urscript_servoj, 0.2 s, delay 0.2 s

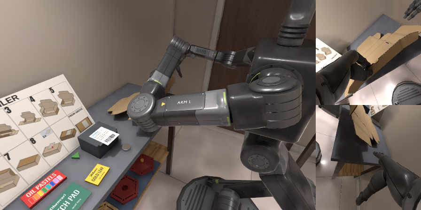R joints 50 53 -36 72 92 -78 -58, 524 -374 870, -1 0 -100, 48 88 -1, 96, tips 16 -27 117, 26 141 100, 4 153 102, -18 145 98, -40 121 87. L joints 71 12 -62 110 46 -113 75, 424 -16 982, -16 0 -99, -99 2 16, 0, tips 16 -39 124, 21 -53 126, 5 -51 125, -12 -48 122, -28 -49 109. Torso joints 285. Base. Camera 97 631 1364, 40 -74 -55, -88 -48 1
servoj([0.8679, 0.9230, -0.6205, 1.2509, 1.6016, -1.3555, -1.0101]) # right
rq_move(0) # right
set_thumb([0.016, -0.027, 0.117]) # right
set_index([0.026, 0.141, 0.100]) # right
set_middle([0.004, 0.153, 0.102]) # right
set_ring([-0.018, 0.145, 0.098]) # right
set_little([-0.040, 0.121, 0.087]) # right
servoj([1.2464, 0.2049, -1.0871, 1.9133, 0.7993, -1.9804, 1.3096]) # left
rq_move(255) # left
set_thumb([0.016, -0.039, 0.124]) # left
set_index([0.021, -0.053, 0.126]) # left
set_middle([0.005, -0.051, 0.125]) # left
set_ring([-0.012, -0.048, 0.122]) # left
set_little([-0.028, -0.049, 0.109]) # left
set_torso([0.285])
set_base([0.000, 0.000, 0.0000])

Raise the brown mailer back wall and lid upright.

servoj([0.9335, 0.8495, -0.6548, 1.1083, 1.5675, -1.3888, -1.1164]) # right
set_thumb([0.016, -0.028, 0.116]) # right
set_middle([0.005, 0.153, 0.101]) # right
set_ring([-0.018, 0.144, 0.097]) # right
set_little([-0.040, 0.122, 0.086]) # right
servoj([1.2972, 0.2566, -1.1386, 1.9255, 0.8669, -1.8678, 1.2346]) # left
rq_move(254) # left
set_thumb([0.016, -0.056, 0.117]) # left
set_index([0.020, -0.040, 0.121]) # left
set_middle([0.005, -0.050, 0.124]) # left
set_ring([-0.012, -0.047, 0.121]) # left
set_little([-0.027, -0.049, 0.109]) # left
set_base([0.000, 0.000, 0.0001])
